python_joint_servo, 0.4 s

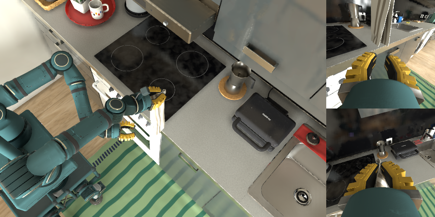R joints -23 -8 -26 117 69 -16 92, 558 -351 1285, 92 -20 -34, -21 -98 0, 0. L joints -1 86 49 117 -3 -73 105, 462 -277 961, 74 -66 -14, -67 -73 -7, 21. Torso joints 99. Camera 170 -710 2226, 34 30 -89, 71 -71 3
right.servo_j([-0.393, -0.143, -0.458, 2.047, 1.204, -0.281, 1.600])
right.gripper.move(0.000)
left.servo_j([-0.011, 1.496, 0.860, 2.044, -0.058, -1.269, 1.829])
left.gripper.move(0.021)
torso.move(0.099)

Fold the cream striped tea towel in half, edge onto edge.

right.gripper.move(0.001)
left.gripper.move(0.019)
